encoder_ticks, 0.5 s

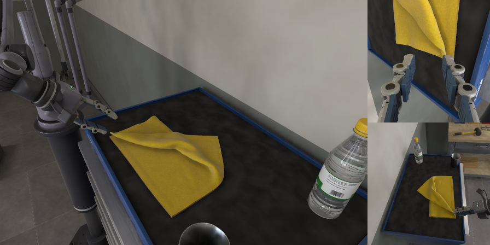R joints 59 -7 122 44 100 -11, 278 -144 70, 49 51 -71, -49 -51 -71, 36. Camera 584 -611 424, -16 81 -56, 98 20 2
2715,1974,3436,2549,3187,1927,36

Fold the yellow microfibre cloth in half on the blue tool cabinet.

2634,1981,3360,2500,3155,1911,41
